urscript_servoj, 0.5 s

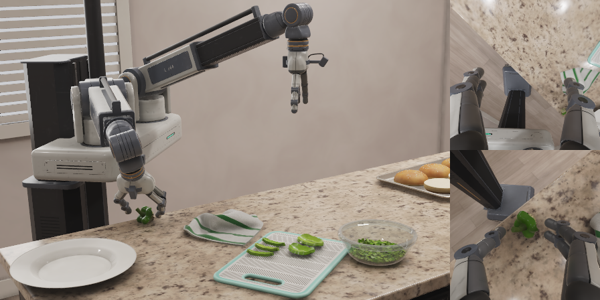R joints 59 83 4 13 -114 -65, 247 -398 955, -8 55 -83, 99 14 -1, 64, tips 0 -41 146, 12 40 147, -12 40 147. L joints -25 110 237 0 -110 115, 610 -95 1187, 0 0 -100, 0 -100 0, 126, tips 0 75 145, 12 -74 147, -12 -74 147. Torso joints 700. Camera 858 -1912 1503, -24 94 -24, 97 24 -3
servoj([1.0317, 1.4513, 0.004, 0.2335, -1.9953, -1.1335]) # right
rq_move(126) # right
set_thumb([0.000, -0.041, 0.146]) # right
set_index([0.012, 0.040, 0.147]) # right
set_middle([-0.012, 0.040, 0.147]) # right
servoj([-0.4423, 1.9156, 0.237, -0.0008, -1.9165, 2.0132]) # left
rq_move(0) # left
set_thumb([0.000, 0.075, 0.145]) # left
set_index([0.012, -0.074, 0.147]) # left
set_middle([-0.012, -0.074, 0.147]) # left
set_torso([0.700])

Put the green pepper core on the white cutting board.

servoj([1.0285, 1.3969, 0.004, 0.2552, -1.9930, -1.1343]) # right
rq_move(133) # right
set_thumb([0.000, -0.037, 0.145]) # right
set_index([0.012, 0.036, 0.147]) # right
set_middle([-0.012, 0.036, 0.147]) # right
